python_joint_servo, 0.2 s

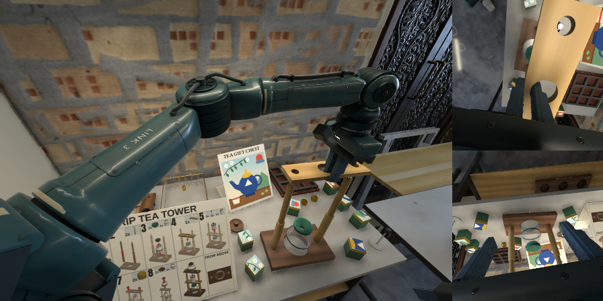R joints 99 77 -115 137 -108 50 -165, 360 -208 253, 31 35 -88, -76 65 0, 98. L joints 103 -1 -93 59 103 -94 5, 520 -41 388, 0 0 -100, 81 58 0, 11. Torso joints 487. Base. Head 27 33. Camera 109 41 675, 74 38 -55, 46 -89 0
right.servo_j([1.724, 1.344, -2.013, 2.394, -1.892, 0.873, -2.878])
right.gripper.move(0.098)
left.servo_j([1.799, -0.011, -1.626, 1.028, 1.796, -1.644, 0.092])
left.gripper.move(0.011)
torso.move(0.487)
base.move(0.000, 0.000, 0.000)
head.move(0.473, 0.581)

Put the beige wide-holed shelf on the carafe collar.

right.servo_j([1.724, 1.343, -2.013, 2.394, -1.893, 0.873, -2.877])
left.servo_j([1.793, -0.001, -1.625, 1.048, 1.791, -1.631, 0.093])
left.gripper.move(0.000)
